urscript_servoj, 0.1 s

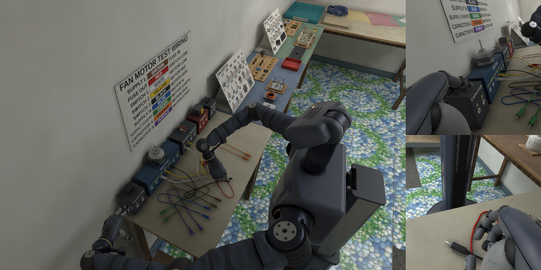R joints 67 42 -97 87 -68 87 98, 368 -216 31, -30 -30 -91, -66 75 -3, 13, tips 17 27 107, 18 67 107, 6 43 75, -10 40 66, -21 39 59. L joints 64 32 -56 28 132 -85 -75, 637 244 153, -16 -58 -80, -44 76 -47, 96, tips 15 12 123, 21 -106 124, 4 -106 125, -13 -107 122, -28 -104 102. Torso joints 732. Camera 187 613 1166, 25 -66 -70, -93 -37 1
servoj([1.1702, 0.7326, -1.6932, 1.5166, -1.1907, 1.5162, 1.7075]) # right
rq_move(220) # right
set_thumb([0.017, 0.027, 0.107]) # right
set_index([0.018, 0.067, 0.107]) # right
set_middle([0.006, 0.043, 0.075]) # right
set_ring([-0.010, 0.040, 0.066]) # right
set_little([-0.021, 0.039, 0.059]) # right
servoj([1.1239, 0.5538, -0.9804, 0.4965, 2.3096, -1.4868, -1.3095]) # left
rq_move(0) # left
set_thumb([0.015, 0.012, 0.123]) # left
set_index([0.021, -0.106, 0.124]) # left
set_middle([0.004, -0.106, 0.125]) # left
set_ring([-0.013, -0.107, 0.122]) # left
set_little([-0.028, -0.104, 0.102]) # left
set_torso([0.732])

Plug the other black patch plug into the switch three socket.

servoj([1.1485, 0.7546, -1.6841, 1.5185, -1.1699, 1.4870, 1.7197]) # right
set_index([0.017, 0.068, 0.107]) # right
servoj([1.1243, 0.5533, -0.9805, 0.4949, 2.3094, -1.4874, -1.3103]) # left
